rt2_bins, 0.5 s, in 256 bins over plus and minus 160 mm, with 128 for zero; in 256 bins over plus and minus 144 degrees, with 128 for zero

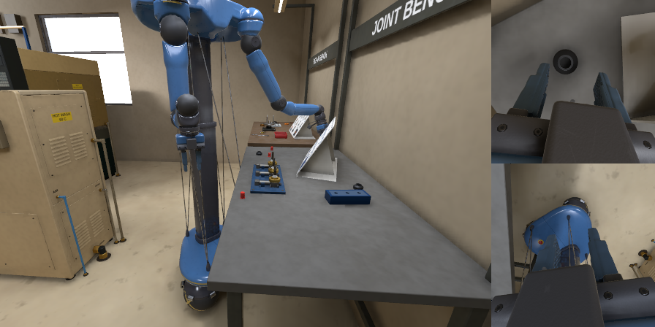R 364 -317 148, 0 0 -100, -34 -94 0, 38. L 299 715 80, 36 7 -93, 18 -98 0, 58. Base. Camera 1101 -675 424, -73 61 -31, 64 77 0

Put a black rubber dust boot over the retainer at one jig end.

0 128 128 128 128 128 128 152 131 135 115 128 127 131 96 128 128 128
